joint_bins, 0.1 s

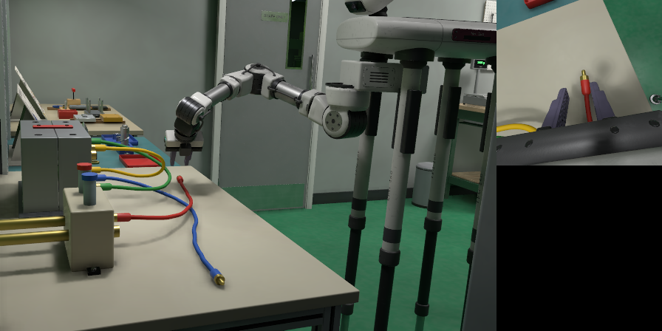R joints 52 106 -100 112 -105 103 136, 727 -111 925, 13 -61 -79, -98 -20 0, 34. Torso joints 611. Base. Camera 698 1577 1281, -11 -97 -21, -99 10 6

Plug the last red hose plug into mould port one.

126 131 123 128 131 125 134 79 127 128 128 128
